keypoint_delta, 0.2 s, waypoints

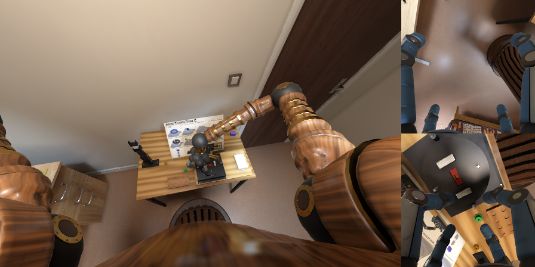R -3 852 328, 0 100 0, -89 0 -46, 79, tips 0 -48 179, 50 0 179, 0 50 179, -52 0 179. L -661 568 -194, 1 100 0, 19 -1 98, 195, tips 0 110 179, 110 0 179, 0 -110 179, -110 0 179. Base. Camera 988, 0 84 55, 100 0 0

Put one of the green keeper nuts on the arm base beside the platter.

R446505495472501505529501499t500513500i488500500m500488500r512500500 L500500500 B500500499
